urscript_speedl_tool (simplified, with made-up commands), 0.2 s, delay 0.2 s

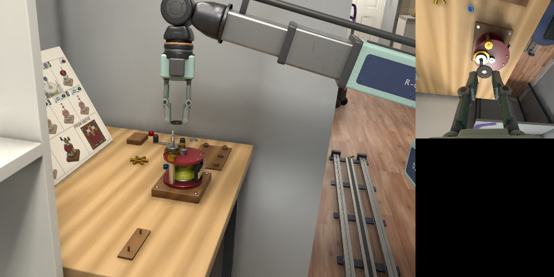R -56 294 876, 0 98 -19, 100 0 0, 26. Base. Camera 466, 2 36 93, 100 -4 0

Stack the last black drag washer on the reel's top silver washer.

speedl(in_tool([-0.001, -0.001, 0.004, 0.00, 0.00, 0.00]), a=5)
rq_move(191)
set_base([0.000, 0.000, 0.00])
